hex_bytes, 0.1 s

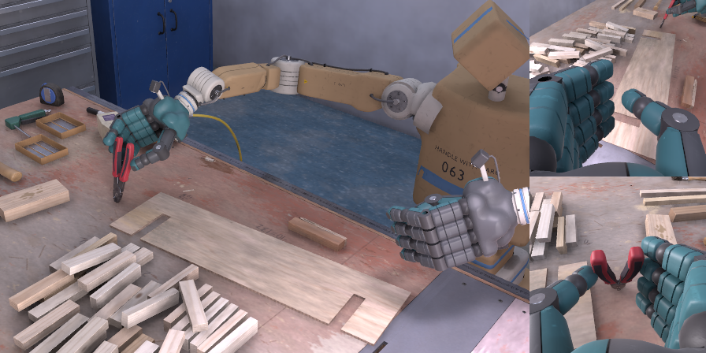R -304 768 1420, -65 45 -61, -68 0 73, 54, tips 0 -41 180, 43 39 183, 14 39 183, -14 39 183, -43 39 183. L 273 654 969, -89 39 22, 24 0 97, 9, tips 0 19 181, 43 -16 184, 14 -16 184, -14 -16 184, -43 -16 184. Camera 886, 1 50 87, 100 -3 0

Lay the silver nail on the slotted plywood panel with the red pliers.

7DD7FA7BD7E37CD804C02800800800800800800800800800800800800800800800800800800800800800F12800800800800800800800800800800800800800800800
